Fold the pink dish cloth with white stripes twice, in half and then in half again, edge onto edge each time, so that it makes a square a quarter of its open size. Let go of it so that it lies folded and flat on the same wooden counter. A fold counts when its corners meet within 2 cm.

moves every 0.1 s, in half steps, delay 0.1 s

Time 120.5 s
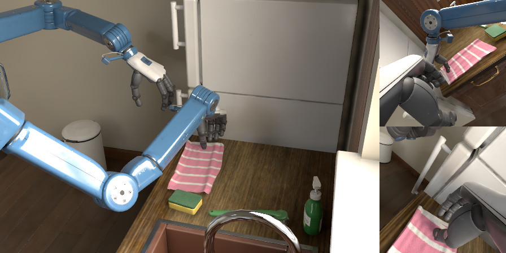C531 R503746629500600500518500598034t521540677i530595678m506594678r482595672l461598655e433719520 L456708639500600500405500530080t521484676i529383678m506383678r483382673l461380655e345645724

hold
hold
R498508496t500497500
hold
hold
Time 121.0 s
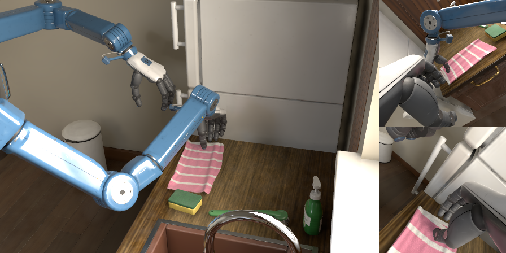C531 R503746629500600499518501598034t521539676i530594678m506594678r482595672l461598655e433718520 L456708639500600500405500530080t521484676i529383678m506383678r483382673l461380655e345645724

R500506496500500500500t500497501i500499500
hold
hold
hold
hold
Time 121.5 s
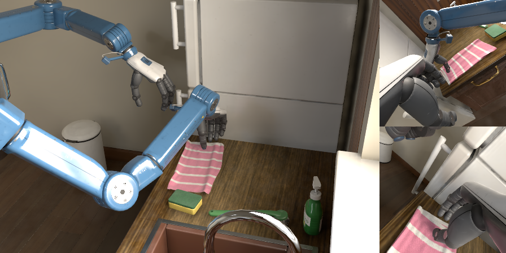C531 R503746629500600499518501598034t521539677i530594678m506594678r482595672l461598655e433718520 L456708639500600500405500530080t522484676i529383678m506383678r483382673l461380655e345645724

hold
R498506496498500500500
Rt499496500
hold
hold
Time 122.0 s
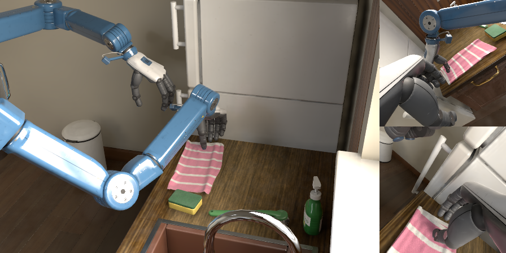C531 R503746629499600499518501598036t521537677i530594678m506594678r482595672l461598655e433718520 L456708639500600500405500530080t521484676i529383678m506383678r483382673l461380655e345645724

Rt500499500
hold
Rt500500501i501500499
hold
R498506496t500501500
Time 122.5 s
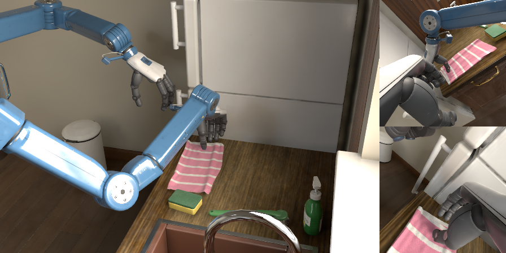C531 R503746629499600499518502598035t521538677i530594677m506594678r482595672l461598655e433718520 L456708639500600500405500530080t521484676i529383678m506383678r483382673l461380655e345645724

Ri500501501
hold
R498506498498500500500
Ri499501500
R498506498498500500500
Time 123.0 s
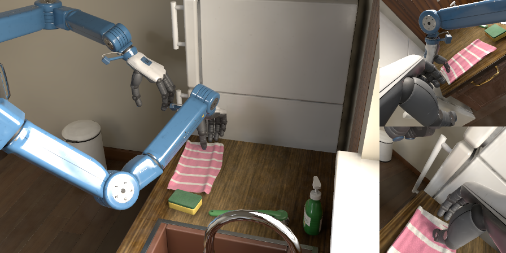C531 R503746629499600497518503598034t521538677i530593678m506594678r482595672l461598655e434718521 L456708639500600500405500530080t521484676i529383678m506383678r483382673l461380655e345645724

hold
Rt501501500i499502501
hold
hold
R500508498496500500500t500503500i500499501m500497500r500497500l500496500
